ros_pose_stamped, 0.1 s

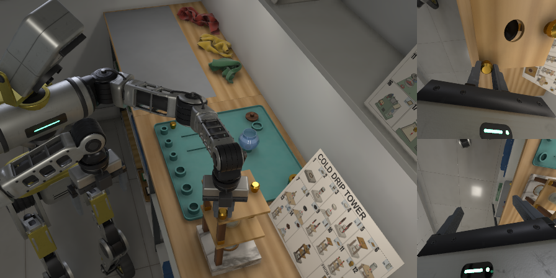R 403 4 362, 0 0 -100, 0 100 0, 110. L 580 250 289, 0 0 -100, 64 77 0, 25. Base. Camera 1059 -234 1205, -54 48 -69, 63 77 4
right_pose: {position: {x: 0.4026, y: 0.0042, z: 0.3619}, orientation: {x: 0.000, y: 1.000, z: 0.000, w: 0.001}}
right_gripper: {position: 0.1100}
left_pose: {position: {x: 0.5805, y: 0.2502, z: 0.2889}, orientation: {x: 0.340, y: 0.941, z: -0.001, w: 0.003}}
left_gripper: {position: 0.0246}
base: {forward: 0.0000, left: 0.0000, turn_left: 0.000}

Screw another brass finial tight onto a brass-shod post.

right_pose: {position: {x: 0.4034, y: 0.0044, z: 0.3614}, orientation: {x: 0.000, y: 1.000, z: 0.000, w: 0.000}}
left_pose: {position: {x: 0.5812, y: 0.2509, z: 0.2839}, orientation: {x: 0.546, y: 0.838, z: 0.000, w: -0.001}}
left_gripper: {position: 0.0000}
